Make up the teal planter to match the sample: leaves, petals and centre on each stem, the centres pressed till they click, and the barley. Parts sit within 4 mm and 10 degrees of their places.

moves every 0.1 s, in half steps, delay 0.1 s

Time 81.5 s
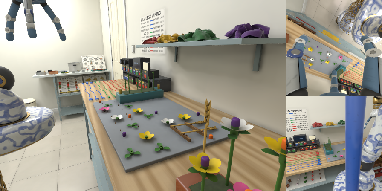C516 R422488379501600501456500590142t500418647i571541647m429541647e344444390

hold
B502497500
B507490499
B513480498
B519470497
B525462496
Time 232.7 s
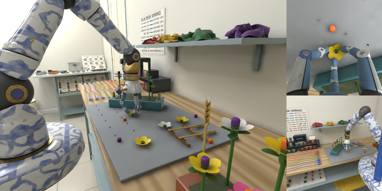C516 R487570434499600500464499593035t500476646i524513646m479512647e437455397

Rt500504500i499500500m500500499
Rt500504500i500501500m500500499
Rt500504500
Rt500502499i496498499m505497499
R500500500t500503498i494496498m508496498
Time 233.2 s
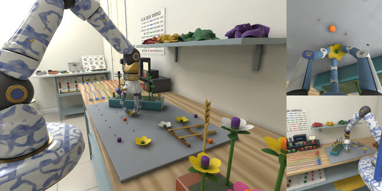C516 R487569434499600500464499593032t500480647i524514647m479512646e437455397

R500488500
R500470500
R502446500500496498500t500503499
R504420504498494498500
R506404508498492500500e472480478
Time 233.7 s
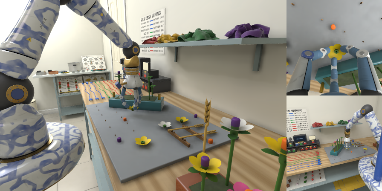C516 R488558434500600500462500592031t500479646i524513647m480511647e433452392

R510396512498490500500
R514398520496488500500
R518398526496488498500
R526406538496488498500
R533412548496486500500
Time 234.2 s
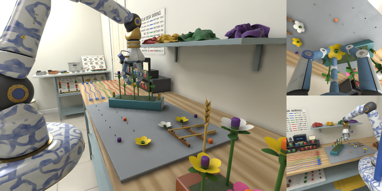C516 R492530440502600498452503588031t500479646i524513647m481511647e431450390

R543428559496486500500
R553446573498486498500
R557476583498488498500
R559508585498490498500
R551536575500490496500
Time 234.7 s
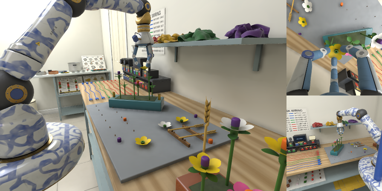C516 R505519460503600495442506581031t500480646i524512647m481511647e446466407

R537554556502492492500
R522558534502494494500
R510552516
R506538506500498502500
R502524502500500504500
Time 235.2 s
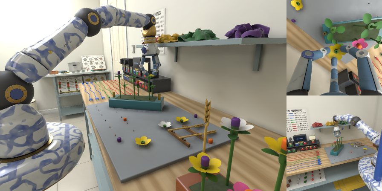C516 R511532468505600495439508578030t500480646i524512647m481511647e451477413

R500514502500500504500
R500506500
hold
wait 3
R502504500
R504508500500496500500
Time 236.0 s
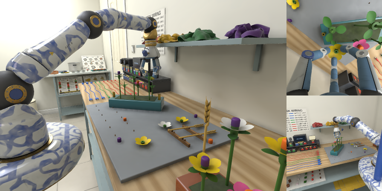C516 R511534469504600495438507579031t500480646i524512647m481511647e452478414

R504510502500494500500
R502508502500494500500
R502508500
R500510500
R500512500
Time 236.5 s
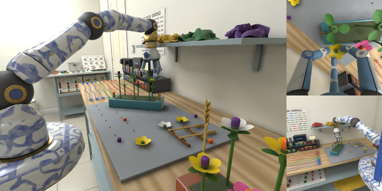C516 R512536469504600495435507576031t500480646i524512647m481511647e453479414

R500500500
hold
hold
hold
hold
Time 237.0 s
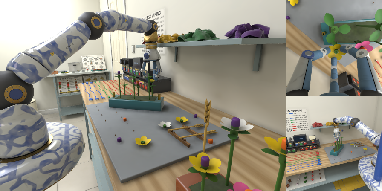C516 R512537469504600495435507576029t500480646i523512646m482510646e453479414

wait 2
R500494500
R500488500
R500486498
R500488498
R500490500
R500494502
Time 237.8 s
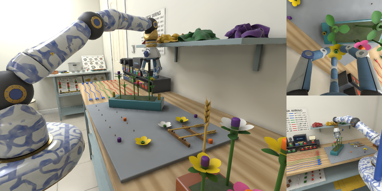C516 R512534469504600495435507576029t500480646i523512646m482510646e453479414

hold
R498498500
hold
hold
hold
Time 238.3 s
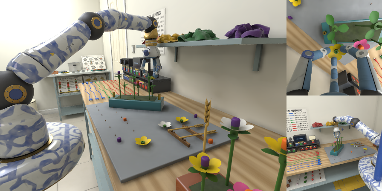C516 R512533469504600495435507576029t500480646i523512646m482510646e453479414

R500500498
R500504498
R498508500
R498510502500498500500
R498510500
R500512498
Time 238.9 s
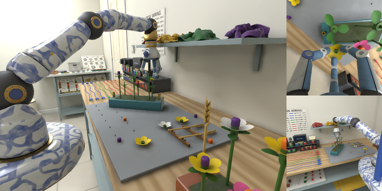C516 R511535469504600495435507575029t500480646i523512646m482510646e452478414

R500510500
R500510500
R500512500
R500512498
R500510498
